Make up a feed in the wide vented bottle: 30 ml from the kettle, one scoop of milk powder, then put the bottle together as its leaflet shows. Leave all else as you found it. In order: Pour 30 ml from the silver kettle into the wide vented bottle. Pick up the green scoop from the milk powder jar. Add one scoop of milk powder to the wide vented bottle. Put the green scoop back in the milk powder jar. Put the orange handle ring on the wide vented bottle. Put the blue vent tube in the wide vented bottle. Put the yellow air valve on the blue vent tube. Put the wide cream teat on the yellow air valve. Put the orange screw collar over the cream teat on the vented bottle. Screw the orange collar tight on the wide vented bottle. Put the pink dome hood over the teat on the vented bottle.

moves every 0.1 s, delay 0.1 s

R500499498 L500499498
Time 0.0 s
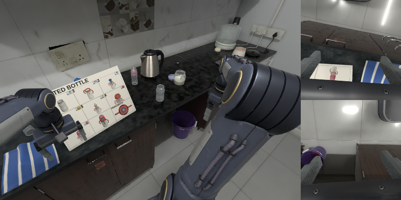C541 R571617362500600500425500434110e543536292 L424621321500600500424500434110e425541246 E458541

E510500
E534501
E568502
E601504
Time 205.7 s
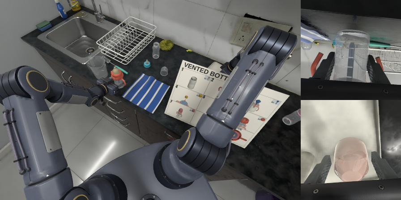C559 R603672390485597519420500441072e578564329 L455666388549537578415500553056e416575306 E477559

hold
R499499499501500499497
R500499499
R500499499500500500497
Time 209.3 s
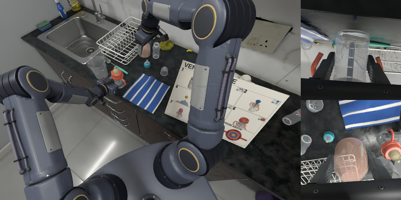C559 R485623395481597515438500422060e530541321 L455666388549537578415500553056e416575306 E477559

R434508478500495501500
R440511480500496500500
R450515483500497500500
R469522489
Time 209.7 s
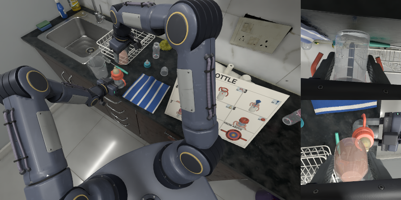C559 R458627387480597514443500418060e517545322 L455666388549537578415500553056e416575306 E477559

R487527495
R498525499
R501522499
R501512500
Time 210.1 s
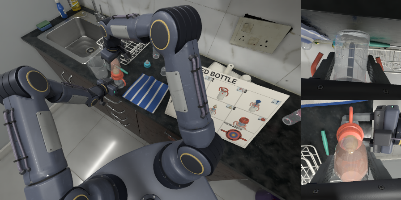C559 R452638386480597514444500417060e513549325 L455666388549537578415500553056e416575306 E477559

hold
hold
hold
hold
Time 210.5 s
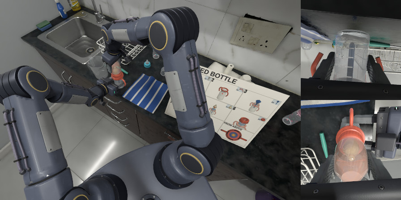C559 R452640386480597514444500417060e513549325 L455666388549537578415500553056e416575306 E477559

hold
R502500499
hold
hold
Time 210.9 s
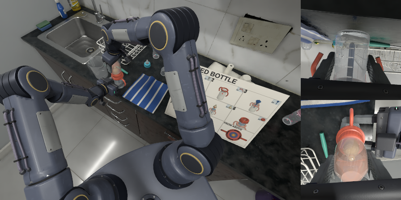C559 R453640386480597514444500417060e513549326 L455666388549537578415500553056e416575306 E477559

hold
R499504498
R498508497
R499507497
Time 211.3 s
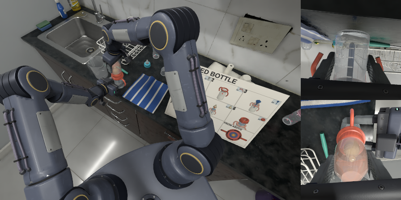C559 R453642386480597514444500417060e512550326 L455666388549537578415500553056e416575306 E477559

hold
hold
hold
hold
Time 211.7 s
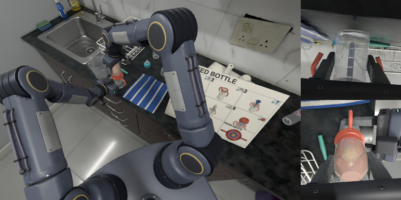C559 R452643385480597514444500417060e512550326 L455666388549537578415500553056e416575306 E477559

R500501499
R500503499
R501504499
R501504499
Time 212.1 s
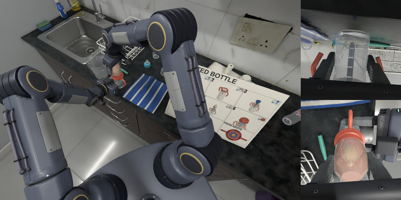C559 R452644385480597514444500417060e512550326 L455666388549537578415500553056e416575306 E477559

R500505499
R500499499 L500499499
hold
hold
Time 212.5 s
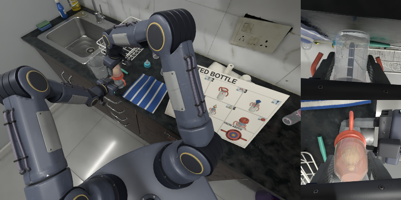C559 R452645385480597514444500417060e512551326 L455666388549537578415500553056e416575306 E477559

R501499498
hold
hold
R500499499500500500510
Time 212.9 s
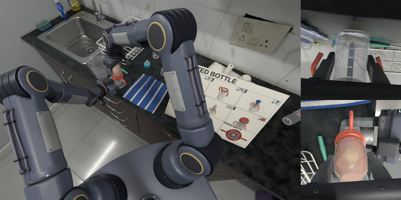C559 R452645385480597514444500417060e512550326 L455666388549537578415500553056e416575306 E477559

hold
hold
hold
hold
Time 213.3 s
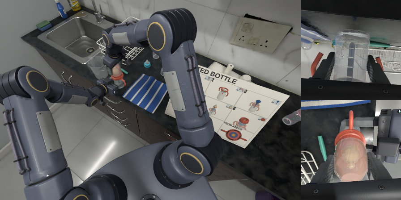C559 R452644385480597514444500417070e512551326 L455667388549537578415500553056e416575306 E477559

hold
hold
hold
R501492498
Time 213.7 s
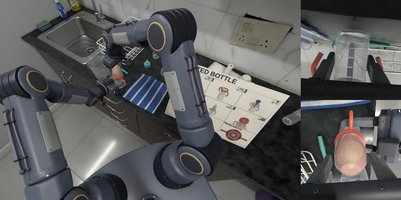C559 R452644385480597514444500417070e512551326 L455667388549537578415500553056e416575306 E477559

R502485498
R503478498
R503475498
R502479497
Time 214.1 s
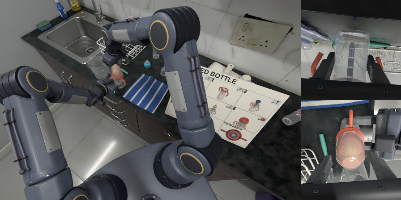C559 R453638385480597514444500417070e514547324 L455667388549537578415500553056e416575306 E477559

R501486497
R501493498
R501497499
hold
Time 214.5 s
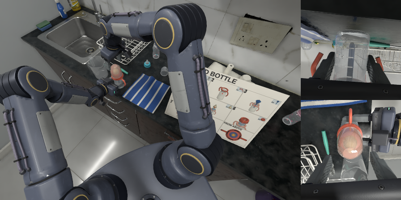C559 R454633384480597514444500417070e515546323 L455667388549537578415500553056e416575306 E477559

R500499499500500500460
R500499499500500500460
R500499499501500500460
hold
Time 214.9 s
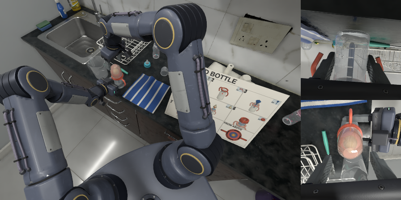C559 R453633384480597514444500417070e515546323 L455667388549537578415500553056e416575306 E477559

R501499499500500500460
R501500499500500500460
R500500499500500500473
hold
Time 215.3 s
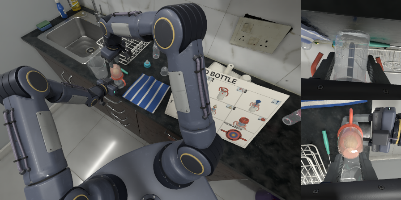C559 R454633384480597514444500417030e515546323 L455667388549537578415500553056e416575306 E477559

hold
hold
hold
R501501499
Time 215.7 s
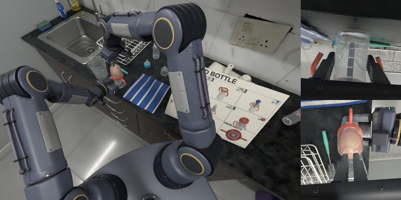C559 R453633384480597514444500417008e515546323 L455667388549537578415500553056e416575306 E477559

R501504499
R500506499
R500507499
R501506499
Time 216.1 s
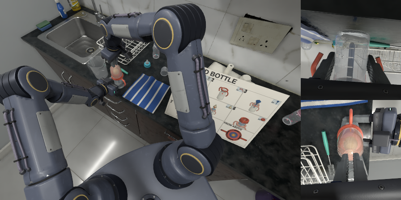C559 R453635385480597514444500417008e514547323 L455667388549537578415500553056e416575306 E477559

R501504499
hold
hold
R501491499 L501499499500500500514
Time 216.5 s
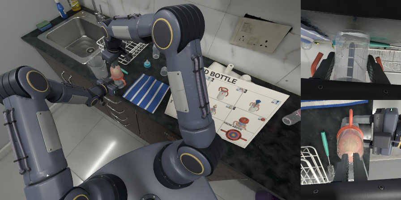C559 R453636385480597514444500417008e514547324 L455667388549537578415500553056e416575306 E477559

R502479498500500500540 L500499498500500500511
R504466493500500500540 L496496492
R509461486500499500540 L491492485
R516460477500499500540 L487489478
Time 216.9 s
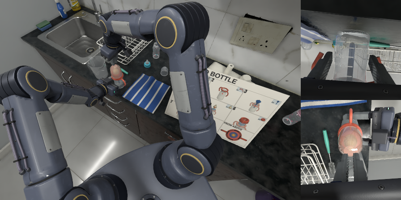C559 R455626383480597514444500417008e518542319 L454666386549538578415500553070e415573304 E477559

R522465471500500500540 L485487474500500500518
R519474475500500500540 L485484473
R513482483500500500540 L484480473
R506491492500500499534 L483472473
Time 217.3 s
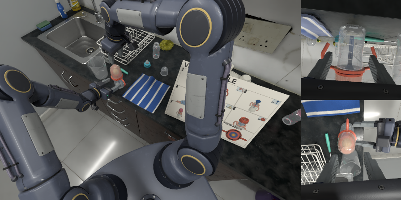C559 R462613373479597514444500417061e528535310 L447660376549537579415500553075e409565297 E477559

L483464473
L487469478
L491478484
L497489492
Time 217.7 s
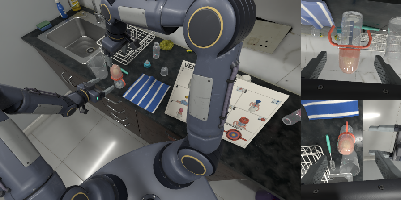C559 R463612372480597514444501417088e529535310 L441648366549537579415500553088e407555287 E477559

hold
L501499500
hold
hold
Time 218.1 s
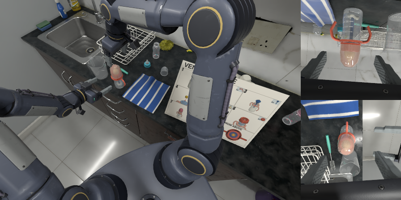C559 R463612372480597514444501417088e528535310 L440645364549538578415500553088e406553284 E477559

hold
hold
hold
hold
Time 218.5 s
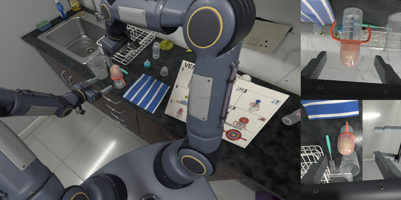C559 R463612372480597514444501417088e528535310 L440645364549538578415500553088e406553284 E477559

hold
hold
hold
hold
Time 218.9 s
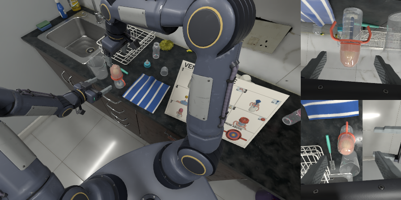C559 R463612372480597514444501417088e528535310 L440645364549538578415500553088e406553284 E477559

hold
hold
hold
hold
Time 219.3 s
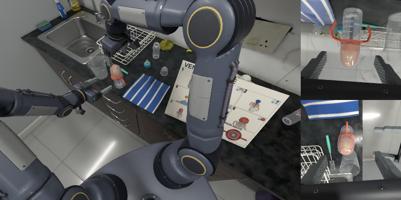C559 R463612372480597514444501417088e528535310 L440645364549538578415500553088e406553284 E477559

hold
hold
hold
hold
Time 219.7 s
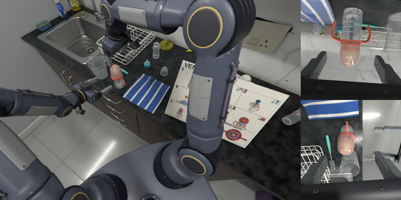C559 R463612372480597514444501417088e528535310 L440645364549538578415500553088e406553284 E477559

hold
hold
hold
hold
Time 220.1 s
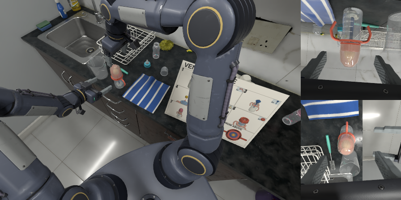C559 R463612372480597514444501417088e528535310 L440645364549538578415500553088e406553284 E477559

hold
hold
hold
hold
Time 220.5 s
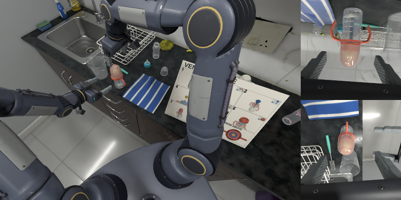C559 R463612372480597514444501417088e528535310 L440645364549538578415500553088e406553284 E477559

hold
hold
hold
hold
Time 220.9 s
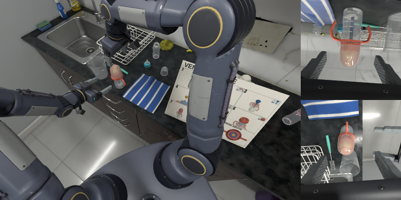C559 R463612372480597514444501417088e528535310 L440645364549538578415500553088e406553284 E477559

hold
hold
hold
hold
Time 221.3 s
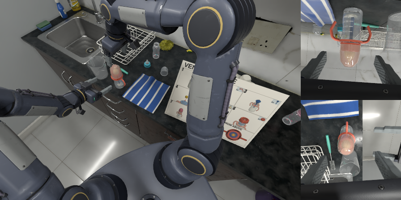C559 R463612372480597514444501417088e528535310 L440645364549538578415500553088e406553284 E477559

hold
hold
hold
hold
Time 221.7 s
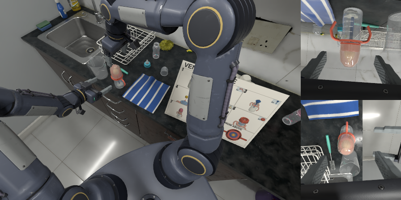C559 R463612372480597514444501417088e528535310 L440645364549538578415500553088e406553284 E477559

hold
hold
hold
hold
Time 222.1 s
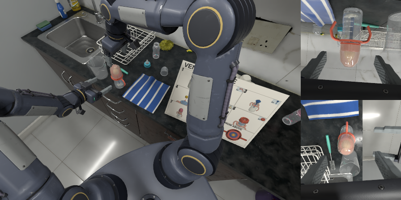C559 R463612372480597514444501417088e528535310 L440645364549538578415500553088e406553284 E477559

done
